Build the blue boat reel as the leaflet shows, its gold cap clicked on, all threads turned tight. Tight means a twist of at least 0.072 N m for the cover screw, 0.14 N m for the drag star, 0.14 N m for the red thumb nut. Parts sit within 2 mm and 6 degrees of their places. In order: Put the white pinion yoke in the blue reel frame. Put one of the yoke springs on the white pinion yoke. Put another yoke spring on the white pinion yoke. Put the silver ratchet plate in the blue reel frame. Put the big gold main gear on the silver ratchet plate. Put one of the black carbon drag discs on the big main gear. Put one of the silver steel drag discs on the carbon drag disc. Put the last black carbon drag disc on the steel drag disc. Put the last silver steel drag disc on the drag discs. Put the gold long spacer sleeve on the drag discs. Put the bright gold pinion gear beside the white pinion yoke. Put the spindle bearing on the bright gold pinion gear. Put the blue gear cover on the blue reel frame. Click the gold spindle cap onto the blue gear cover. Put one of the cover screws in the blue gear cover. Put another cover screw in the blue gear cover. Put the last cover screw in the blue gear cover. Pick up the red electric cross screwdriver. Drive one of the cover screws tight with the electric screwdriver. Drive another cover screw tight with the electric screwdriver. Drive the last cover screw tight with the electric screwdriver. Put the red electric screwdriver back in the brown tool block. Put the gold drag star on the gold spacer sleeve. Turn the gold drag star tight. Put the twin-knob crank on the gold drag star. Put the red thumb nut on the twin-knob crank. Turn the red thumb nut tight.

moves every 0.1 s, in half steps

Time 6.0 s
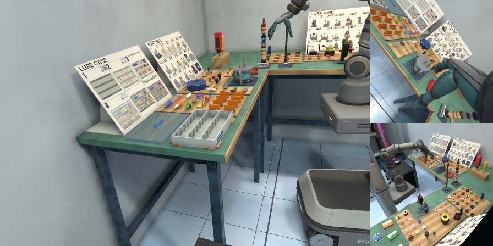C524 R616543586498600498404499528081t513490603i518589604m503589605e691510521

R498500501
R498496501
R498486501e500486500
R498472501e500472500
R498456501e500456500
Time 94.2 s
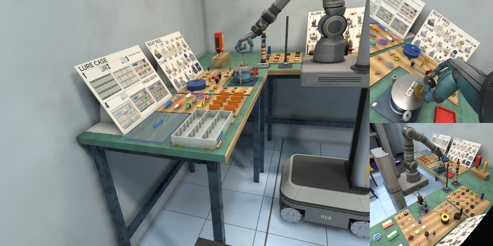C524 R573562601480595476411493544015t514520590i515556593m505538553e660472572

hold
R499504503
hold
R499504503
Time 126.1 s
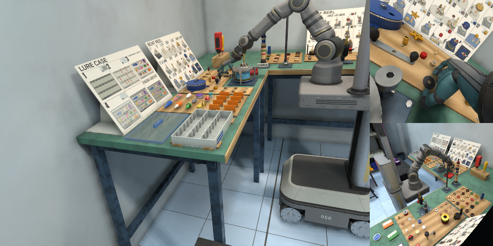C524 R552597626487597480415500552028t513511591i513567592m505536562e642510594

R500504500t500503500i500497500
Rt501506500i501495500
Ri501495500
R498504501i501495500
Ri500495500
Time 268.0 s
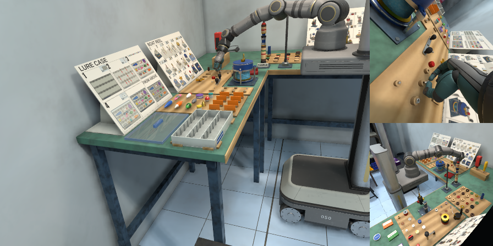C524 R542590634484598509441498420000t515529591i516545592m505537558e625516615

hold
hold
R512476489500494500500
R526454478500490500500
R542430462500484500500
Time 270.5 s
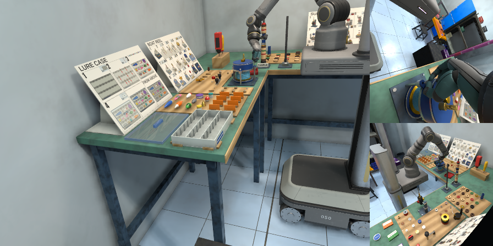C524 R588574592482598498497498400000t515529590i516545592m505536558e649476608

R500504500
hold
hold
hold
R498502501
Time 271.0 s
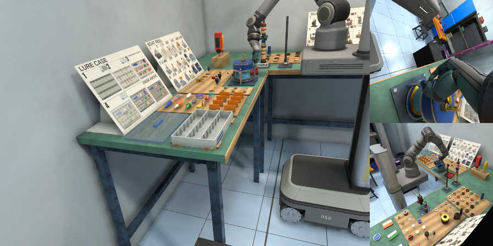C524 R588575591482598498498498400000t515529590i516545592m505536558e649476608

R497506499
hold
R497506499
hold
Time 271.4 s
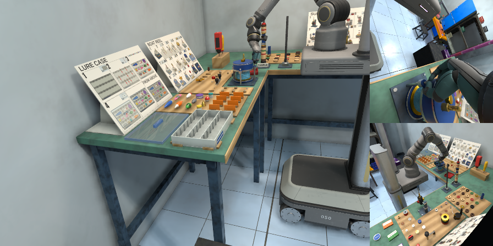C524 R587575591482598498498498400000t515529590i516545592m505536558e648476608

hold
R500502500
R500504500
hold
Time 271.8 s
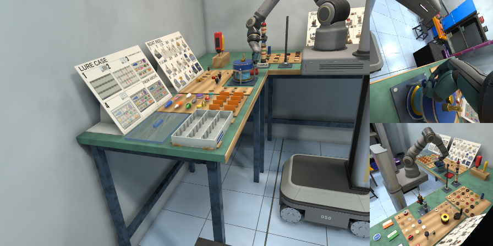C524 R587576591482598498498498400000t515529590i516545592m505536558e648477608

hold
R501502502
R501502502
hold
hold
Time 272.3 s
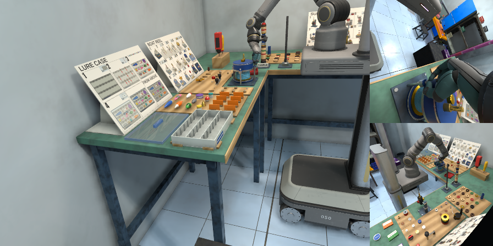C524 R587576591482598498498498400000t515529590i516545592m505536558e648477609

hold
R497500499
R496502501
hold
R498504501t500502499
hold
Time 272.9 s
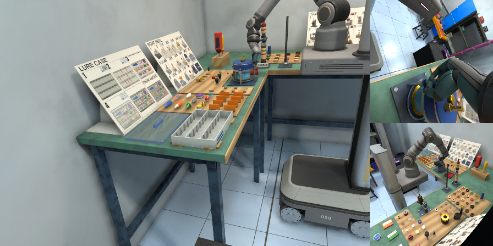C524 R587577591482598498498498400000t515531590i516544591m505537558e647477609

R500500500t500501500
Rm500500501
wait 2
Rt500501500i500499500
hold
Rt500499500i500502500m500500501
Rt500496501i499507501m500500502
Rt500495501i499509501m500500503
hold
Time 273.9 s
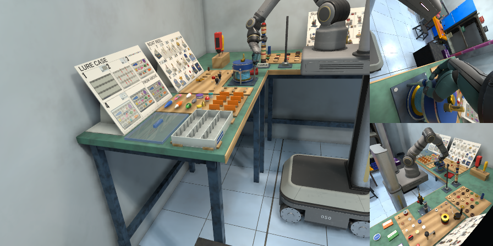C524 R587577591482598498498498400001t515529590i515549592m506536560e647477609

Rm499500503
R498500501
Rm499501503
R498500501
R498500501m500501502
R498496501
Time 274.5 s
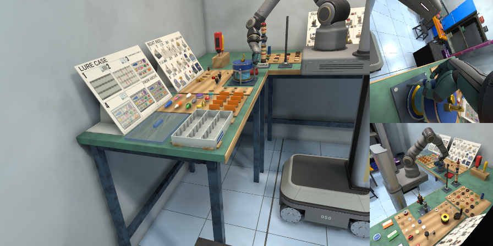C524 R587577591482598498498498400006t515526591i515552592m505537563e648477609

R498492501
R498488501m501500500
R500482500
R500482500m500500499
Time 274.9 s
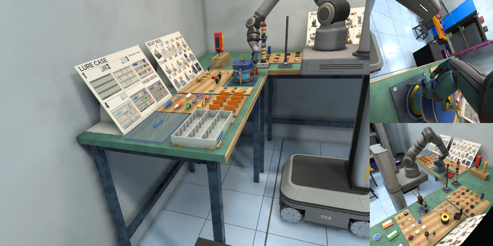C524 R587575591482598498497498400006t515526591i515552592m505537563e648476608

R502486499
R500492500
hold
hold
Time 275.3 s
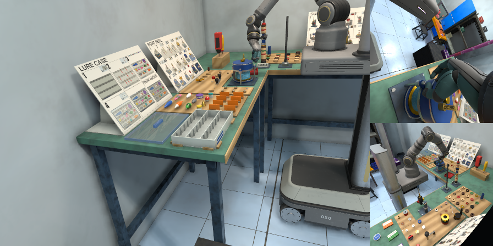C524 R587573591482598498497498400006t515526591i515552592m505537563e649475607

R498468501
R496440505500506500500t500497500i500502500
R481418525500538500500
R464416546500576500500
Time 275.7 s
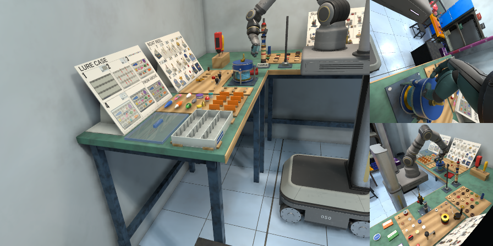C524 R586565593482598500488498401009t515524591i515554592m505537562e651472604

R445426569500610500500
R432438585500628500500
R424452595500636500500
R422466602498640501500
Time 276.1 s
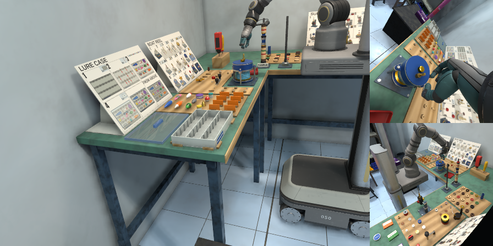C524 R574556606487599511430499429009t515524591i515554592m505537562e655466596

R420480606501642502500
R420494606501640502500
R424510595502630503500
R431526583502620503500
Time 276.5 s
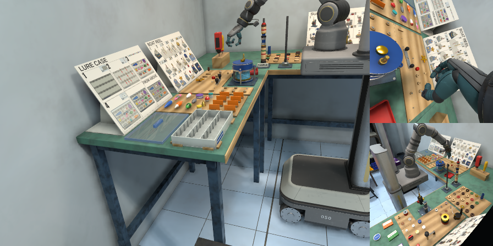C524 R563556623499599516400500494009t515524591i515554592m505537562e649466591

R440540572502612503500e384532429
R446554563504608502500e366550407
R451564560506608501500e355578391
R455576558507614500500e345618376
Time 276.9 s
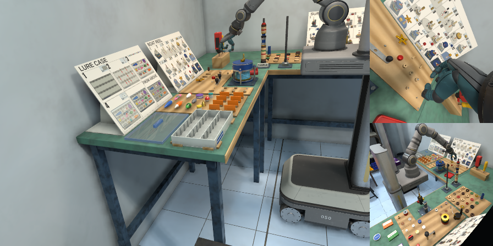C524 R555565635509599512414501551009t515524591i515554592m505537562e630472581

R455586558509624499500e347664379
R452592554510630500500
R452596550512630499500
R459596540509616499500
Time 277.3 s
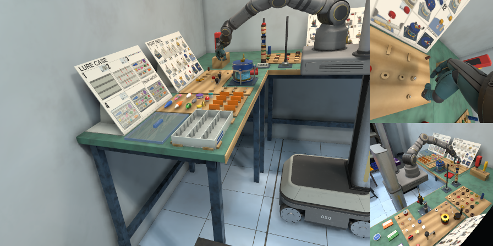C524 R550579645516599505466500594009t515524591i515554592m505537562e608498567

R470596530506594498500
R485580520504566499500
R495552511504538499500
hold
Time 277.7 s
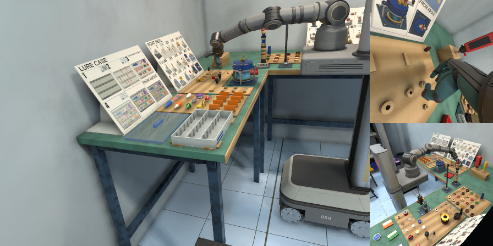C524 R548590648518598502501498600009t515524591i515554592m505537562e604522576

hold
hold
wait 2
R503510501
R506520498t500503500i500498500
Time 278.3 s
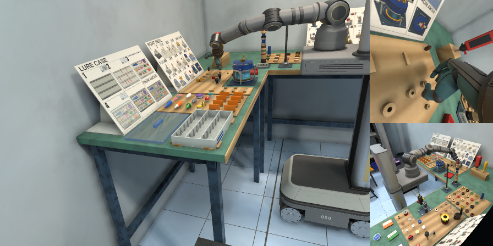C524 R548591648518598502502497600009t515524591i515554592m505537562e604524577

R506520498t500502499i500498499m500500499
Rt500502500m500499500
Rt500501499i500498499m500500499
Rm500500499
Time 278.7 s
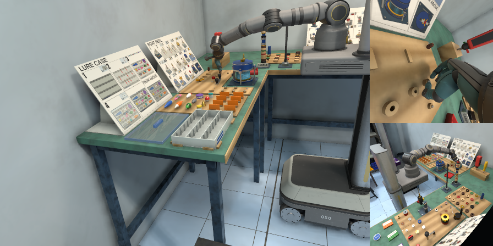C524 R548594647518598502502498600006t515526590i515552591m505536562e604525577

Rm500500498
Rt500499500m500500501
Rt500500501i500499500m501500500
Ri500501501m500500502
hold
Ri500501500
hold
hold
R501502502
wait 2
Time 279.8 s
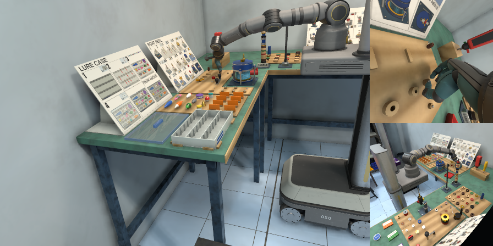C524 R548594648518598502502498600006t515526591i515552591m505536563e604525577

hold
hold
Rt500505500i500495500
hold
Rt499500500
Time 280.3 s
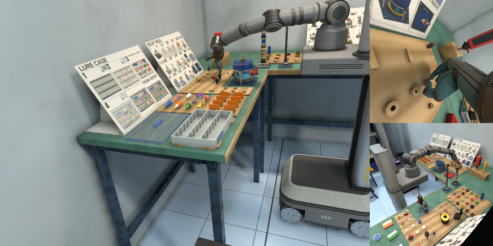C524 R548594647518598502502498600000t515529591i515549592m505536563e604525577

Rt500498500i501495500
Ri501495500
hold
Rt500502499i500499499
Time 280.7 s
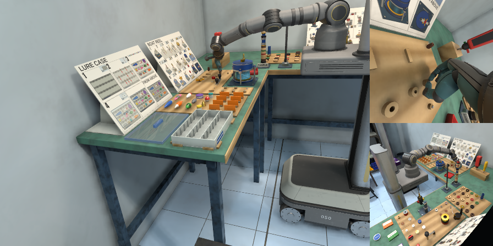C524 R548594648518598502502497600001t515527591i516545592m505536563e604525577

Rt500504499i500499499m500500498
Rm500500497
Ri500498499
Rm500500497
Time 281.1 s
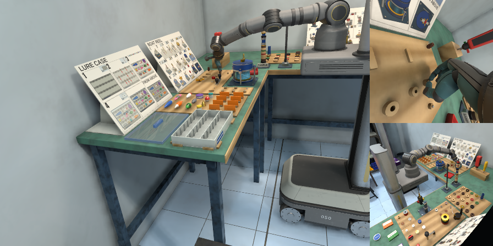C524 R548594648518598502502498600000t515528590i516546591m505537560e604525577

hold
Rm500500498
hold
R500496500
R500494500t500502499
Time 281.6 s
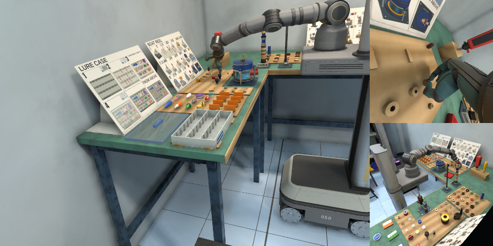C524 R548594648518598502502498600000t515528591i516546591m505537558e604525577

R500490500
R501488502
R501488502m500500501
R501486502
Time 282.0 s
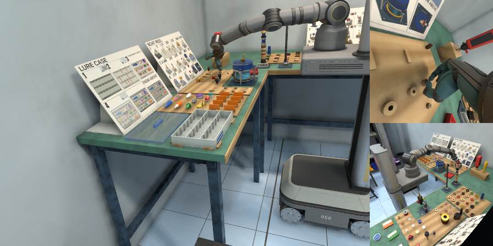C524 R548592648518598502502498600000t515528591i516546591m505537558e604524577

R500486500
R502486499
hold
hold
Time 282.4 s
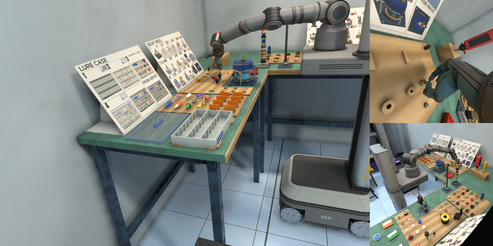C524 R548591647518598502502498600000t515528591i516546591m505536559e604523576

R501498502
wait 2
R505486487500508500500
R510472469500518500500
R517462450500530500500
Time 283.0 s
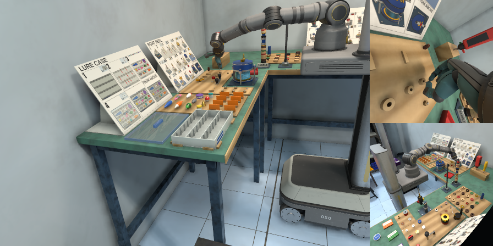C524 R549589646518598501505498600000t515528591i516545591m505536559e604521575

R522460439500540500500
R525462434499546498500
R527462433499548498500
R526462431499548498500
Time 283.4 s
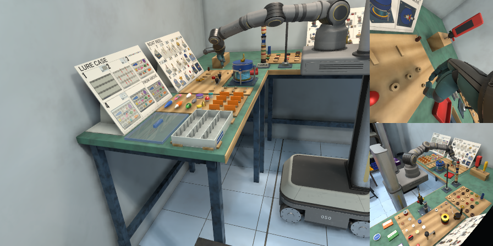C524 R553583636518598497527498596000t515528591i516545591m505536559e604518569

R526462431500548500500
R526462431500548500500
R526464431499550498500
R526464431499550498500
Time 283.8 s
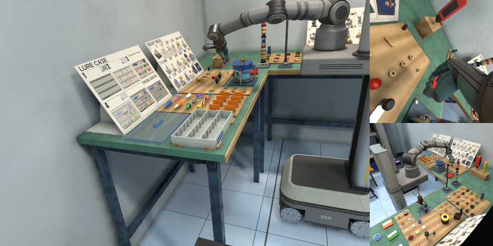C524 R557577625516598493551498586000t515528591i516545591m505536559e604514565

R526464431499550498500
R528468430499548498500
R526474431499546498500
R523496441499536498500
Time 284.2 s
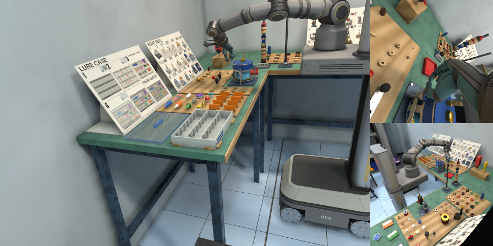C524 R561573614514598489571498570000t515528591i516545591m505536559e605511561

R517514454
R511520473500512500500
hold
R504506495
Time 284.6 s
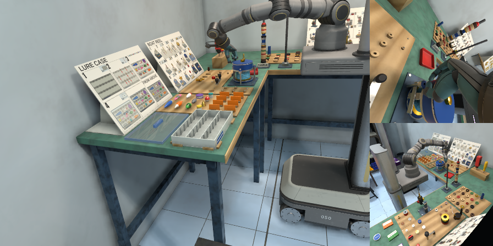C524 R563575608513598488578498563000t515528591i516545591m505536559e605511559

hold
hold
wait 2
R501502504
R501504504
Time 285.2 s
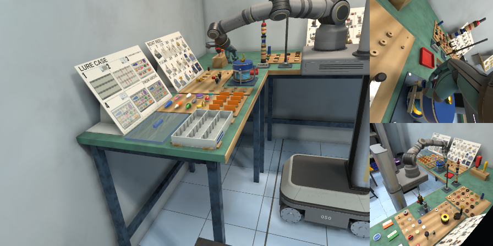C524 R564575607513598487578498563000t515528591i516545591m505536559e605511558

hold
R501504502
hold
R501504502
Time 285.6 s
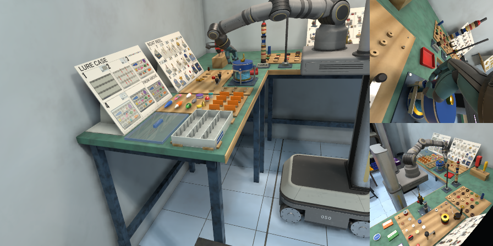C524 R564576608513598487578498563000t515528591i516545591m505536559e605511558

hold
hold
R501502502
R501502502
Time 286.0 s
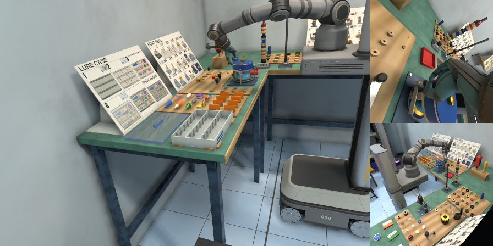C524 R564576608513598487578498563000t515528591i516545591m505536559e605512559

hold
R501502502
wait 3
R501500502
R503500501
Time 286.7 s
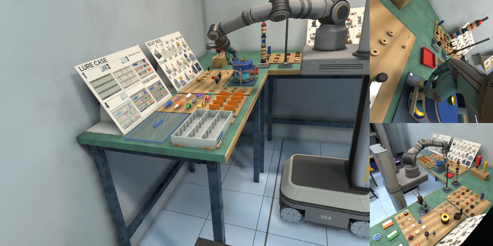C524 R564577608513598487578498563000t515528591i516545591m505536559e605512559

R502502499
R502504499
hold
R501504502
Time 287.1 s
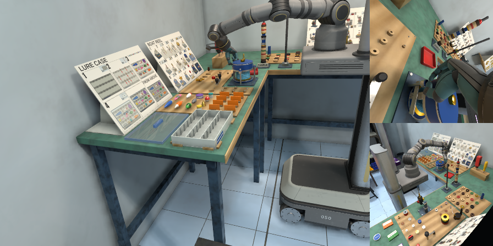C524 R564577607513598488578498563000t515529590i516546592m505536559e605512558

hold
Ri500498499
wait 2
Rt500501500i500499500
Rt501500500i500499500
Rt500499500i500501500
Rt500498500i500502500
Rt500497500i500503500
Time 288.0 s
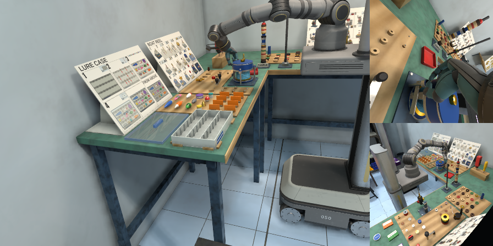C524 R564578607513598487578498563002t515528590i516547592m505537559e605512558

Rt500497500i499505500
Rt500499500i499505500m500500502
hold
hold
R501498502m500500502
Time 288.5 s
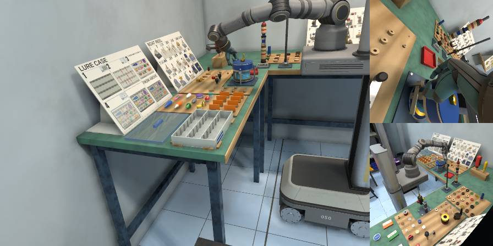C524 R564578607513598487578498563006t515526590i515552592m505537560e605512558

R499494503
R499490503
R499484503m500500501
R501480502
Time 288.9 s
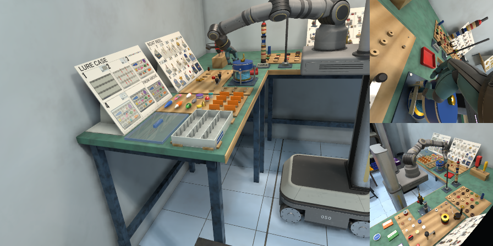C524 R564576608513598488578498563006t514526590i515553592m505536562e605512559

R501480502
hold
hold
hold
hold
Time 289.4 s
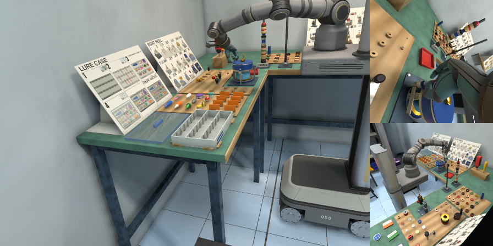C524 R564574608513598488578498563006t514526590i515553592m505536562e605510558

R500476500500496500500e502494492
R502456499501488502500
R502450499505460507500
R502456499509428513500
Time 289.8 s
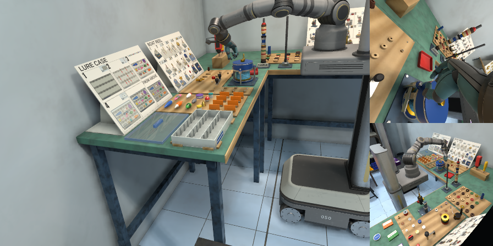C524 R563569608512599490571499570006t514526590i515553592m505536562e606508555

R503468498512402518500
R503472498512388521500
R506474498509384523500
R506472498506390523500
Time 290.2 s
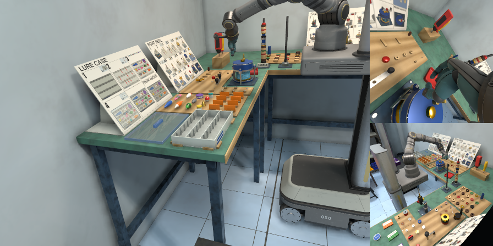C524 R562564608503600500522500598006t515526590i515553592m505536562e617494540

R506462498504420517500
R504452499502454511500
R503460501
hold
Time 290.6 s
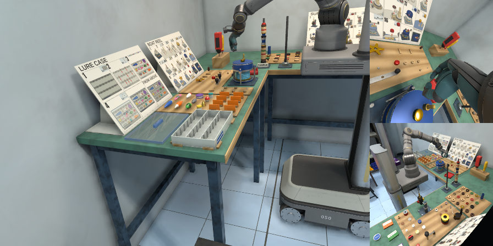C524 R562558608497600501494499600006t515526590i515553592m505536562e626483538

R499490503500498500500
R499496503
hold
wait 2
Re502494506
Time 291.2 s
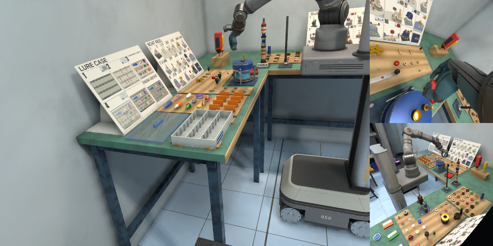C524 R562557608497600501494499600006t515526590i515553592m505536562e627482538

Re504482519
Re507472532
R509496496e516466530
R528490481
